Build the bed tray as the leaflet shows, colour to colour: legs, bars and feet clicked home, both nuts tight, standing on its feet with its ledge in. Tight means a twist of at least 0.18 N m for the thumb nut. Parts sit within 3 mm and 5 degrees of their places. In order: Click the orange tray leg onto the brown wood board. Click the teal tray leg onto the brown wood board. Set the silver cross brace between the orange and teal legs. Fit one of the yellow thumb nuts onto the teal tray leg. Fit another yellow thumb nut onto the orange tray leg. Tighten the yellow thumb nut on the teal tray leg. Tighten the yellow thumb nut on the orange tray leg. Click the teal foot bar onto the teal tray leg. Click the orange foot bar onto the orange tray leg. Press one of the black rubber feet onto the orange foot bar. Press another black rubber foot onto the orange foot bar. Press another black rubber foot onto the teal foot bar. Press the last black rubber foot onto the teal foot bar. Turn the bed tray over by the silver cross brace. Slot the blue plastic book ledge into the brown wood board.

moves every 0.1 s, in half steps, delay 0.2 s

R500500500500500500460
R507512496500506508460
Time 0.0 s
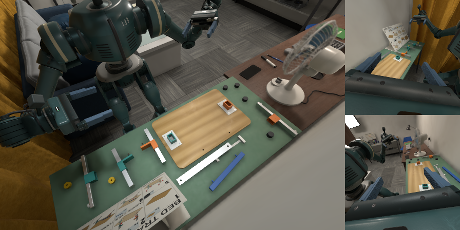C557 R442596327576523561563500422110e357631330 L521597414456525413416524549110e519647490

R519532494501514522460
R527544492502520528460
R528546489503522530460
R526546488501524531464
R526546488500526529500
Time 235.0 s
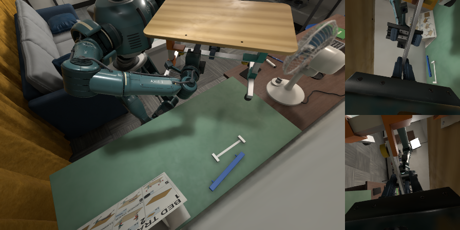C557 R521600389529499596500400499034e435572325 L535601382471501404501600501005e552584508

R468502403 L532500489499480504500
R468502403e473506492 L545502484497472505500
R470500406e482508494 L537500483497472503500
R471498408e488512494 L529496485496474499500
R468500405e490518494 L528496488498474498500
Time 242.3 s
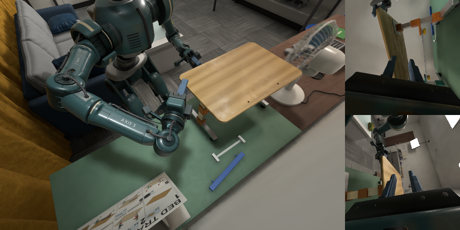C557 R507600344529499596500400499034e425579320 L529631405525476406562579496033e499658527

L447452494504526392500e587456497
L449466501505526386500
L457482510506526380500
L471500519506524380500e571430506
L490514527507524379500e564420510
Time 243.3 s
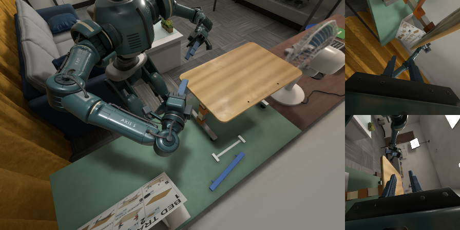C557 R507600344529499596500400499034e425579320 L518621412460533415527415454033e536622531

L590498572528516406500e501428531
L591486578530512415500e492436528
L588476580531508427500e486446530
L582470580530504436500e483456526
L573466578530502444500e481460527
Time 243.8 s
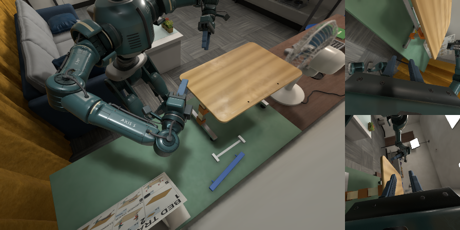C557 R507600344529499596500400499034e425579320 L541621432498575434448443437033e535602540

L560462573529500455500
L548464565523498464500
L538470557520498471500
L527476545516498478500
L517484529511496485500
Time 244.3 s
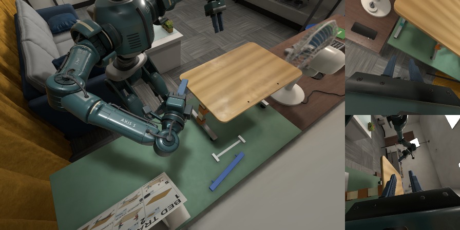C557 R507600344529499596500400499034e425579320 L558611452534582454431488429033e530594546

L510490516
hold
L500500500500500500500
hold
hold
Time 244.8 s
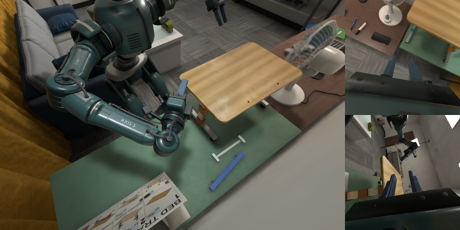C557 R507600344529499596500400499034e425579320 L561608458542582461432500427033e529593548

hold
R498500502497498497500
R496500509494496491500
R494498518488492484500
R489498523482488473500
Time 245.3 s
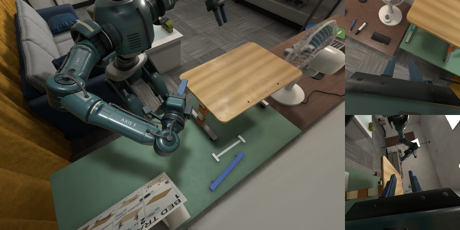C557 R506600345527501596497400501034e425578320 L561608458542582461432500427033e529593548

R484500528476482465500e498496500
R481502533469478456500e496500499
R479502535465472446500e494500499
R477502534462468439500e498492500
R474504530458462432500e496490501
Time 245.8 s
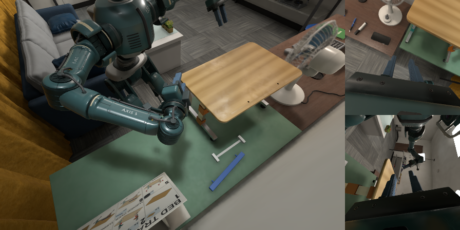C557 R502600353512518598459411521034e424578320 L561608458542582461431500427033e529593547

R475504526455456426500e496492501
R480504519454452422500e492496500
R484502510451446419500e490494500
R488500501448442417500e494488501
R496494491446438416500e492488502
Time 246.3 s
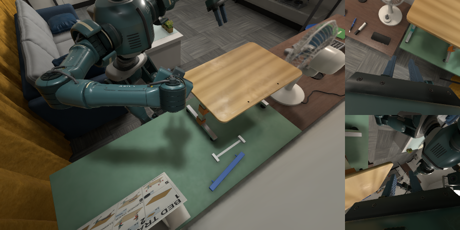C557 R496601359499555583405473517034e422576321 L561608458542582461432500427033e529593548

R502486483443436419500e490494500
R507478476440436425500e490494500
R512470471439436430500e492490502
R517462467438440436500e492492502
R517452467438444442500e494494501
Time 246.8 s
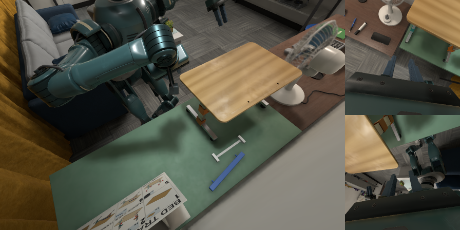C557 R497596354514588545419536453034e419573321 L561608458542582461432500427033e529593548

R515446468439450450500e490496500
R513442468441456458500e490494500
R512442471445462465500e492492502
R509446477453470472500e490496500
R504454483462476476500e494500499
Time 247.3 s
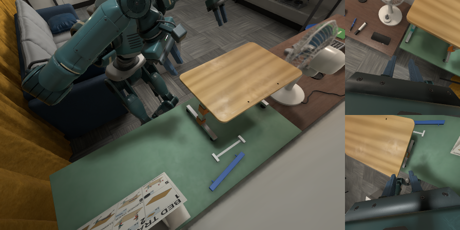C557 R501582346543590506468522408034e417571321 L561608458542582461432500427033e529593548

R503462487469484482500e494500499
R502474489477490489500e496498501 L500500500
R501484496488494494500e498500500
hold
hold
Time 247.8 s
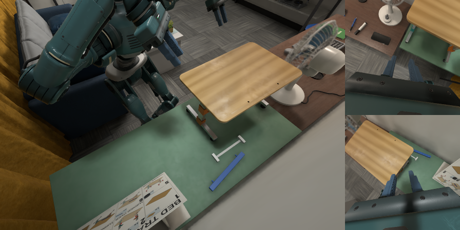C557 R502572342556582491484500401034e416571321 L561608458542582461432500427033e529593547

R500502500500500500500
hold
B501500500
B508502500
B520506500
B532510500
B544513500
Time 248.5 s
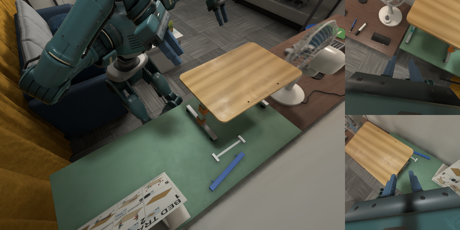C557 R505572341557582491484500401034e420571320 L564607457542582460432500427033e532593546

B552515500
B557516501
B559516501
B558516500
B553515500
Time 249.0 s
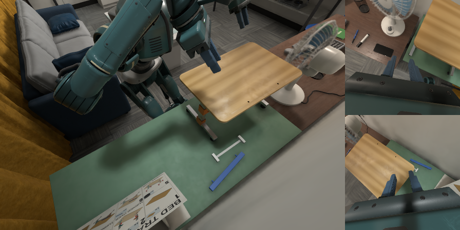C557 R534573332557582491485500401034e448571310 L593608448542582461432500427033e560594537

B546514500
B537511501
B526507500
B513503500
hold
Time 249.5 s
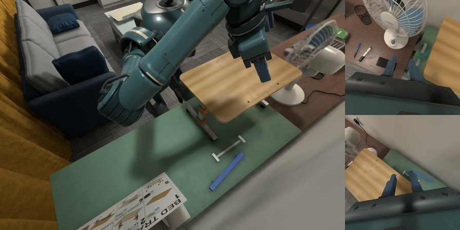C557 R557573324556582491485500401034e471571303 L616608440542582461432500427033e583594529

hold
hold
hold
hold
hold
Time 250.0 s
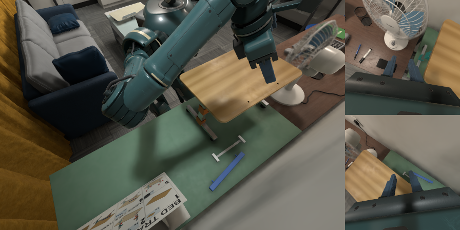C557 R557572324557582491485500401034e471571302 L616608440542582461432500427033e584594529

R500502498498498502510
R502512491494490510500
R505524485489480517500
R506540480488476521500
R505556476489474523500
R504572474491474523500
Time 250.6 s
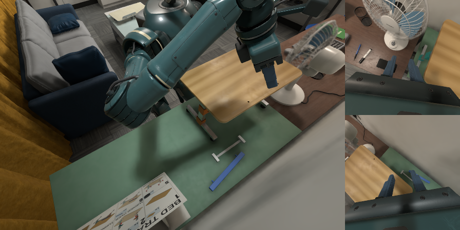C557 R558576321550586492495494400044e474572302 L617608440542582461432500427033e584594529

R506584472491474523500
R505592470492474520500
R506598472494476518500
R506600472494478518500
R506600474496478517500
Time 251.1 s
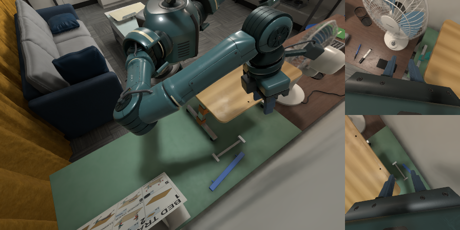C557 R559598314533594495522487403044e476580300 L617608440542582461432500427033e584594529

R507598476497478515500e503526497
R507600476497478515500e508528498
R505600476497478515500e514534499
R506600480498478517500e516534500
R504600481498476517500e523532503
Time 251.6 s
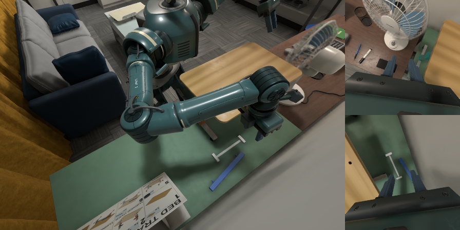C557 R561626307519598498544489411044e478589300 L616608440542582461432500427033e584593529

R504602481500476516500e526534504
R504600483501476514500e528534506
R503596485501478514500e530532507
R502570489500484510500
R501538494499492506500
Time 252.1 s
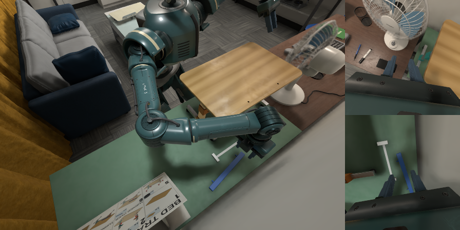C557 R562654302504600500564498423044e486598301 L617608440542582461432500427033e584593529

R500514498
R500504500
R500500500
hold
hold
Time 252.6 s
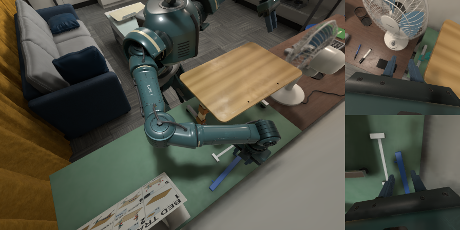C557 R562661301500600500568500427044e487600302 L617608439542582461432500427033e584593529

R496526499
R494552499500502498500
R493558497
R496548499500502500500
R498540500
R500534500
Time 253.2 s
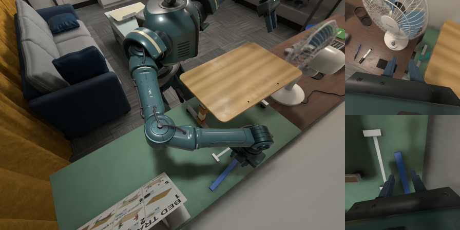C557 R560671300500600500567500426044e487605302 L616608439542582461432500427033e584593529

R500520500
R500506500
hold
R500500500500500500460
R500500500500500500460
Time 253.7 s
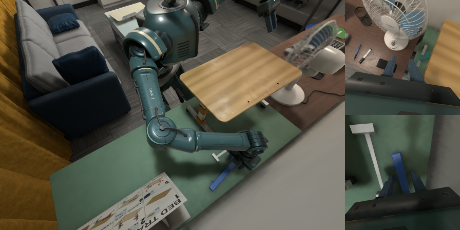C557 R560677301500600500567500426044e487607302 L617608440542582461432500427033e584593529

R500500500500500500460
hold
hold
hold
hold
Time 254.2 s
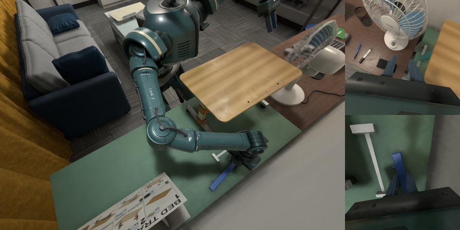C557 R560677301500600500567500426019e487607302 L617608440542582461432500427033e584593529

hold
R500468500
R500434500
R500416502500498498500
R499412504
R497404505500498498500
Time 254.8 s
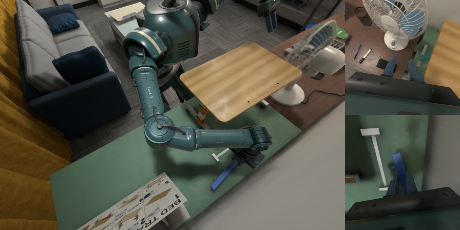C557 R560665301501600500568499426019e486602301 L617608440542582461432500427033e584593529

R497396507499496496500 L496498493500502502504
R498398509499494496500 L478484458498512511500
R497398513499492496500 L458472421498522519500
R496400517499490494500e492458500 L449468403497526523500
R495400522496490493500e494456501 L447466401498528525500
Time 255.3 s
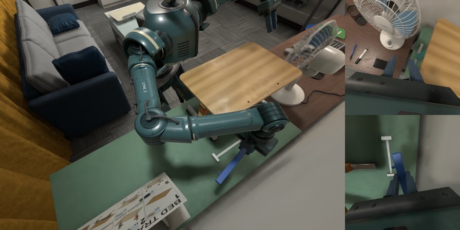C557 R560635303505600499572495430019e483592300 L610604428529585455424492435034e594598518

R494398528496488491500e497458503 L445464402496530526500
R495402532496486491500e493460504 L447464403493528524500
R492406537495486489500e493464504 L447462403493528524500
R490406545495484487500 L445462404493528524500
R491412549493480485500 L445462404491528525500
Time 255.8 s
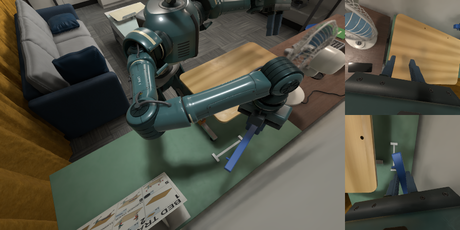C557 R558608312516599495579485440019e481581301 L596594401495585448415469458037e608598486

R490416556490478484500 L448462405489528525500
R490422564488476482500 L448460405489528523500
R489428570486476483500 L448460405489526523500
R488440573485476481500 L446460406489526523500
R490452572485474481500 L448460405487526523500
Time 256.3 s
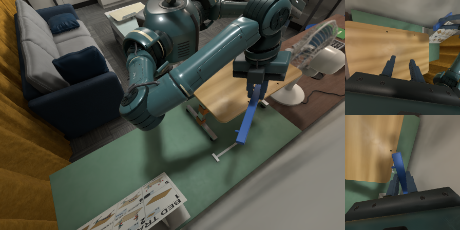C557 R556588327531595490585468458019e480572303 L583584377465577446416449482037e609595458

R490462572483474481500 L448458405487526523500
R492470572481476482500 L448458405485526526500
R495480567481476482500 L451458409485524524500
R499488566481476482500e506480509 L454460414485522524500
R502502561480478482500 L465472436489516517500
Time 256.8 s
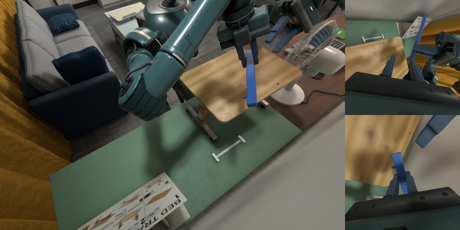C557 R553578347551585485584448486019e482566305 L569573351436559450429430509037e600591433

R506512554480480484500 L479484464494508510500
R512516534485484489500 L495492487
R511516514492492494500
R507510503497496497500
hold
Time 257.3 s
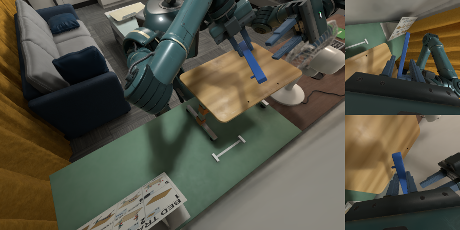C557 R555581358563575482577437507019e485564307 L564569342427550453436425518037e594588424

hold
hold
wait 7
L482508486498500502500
L467518471
L461524466500500502500
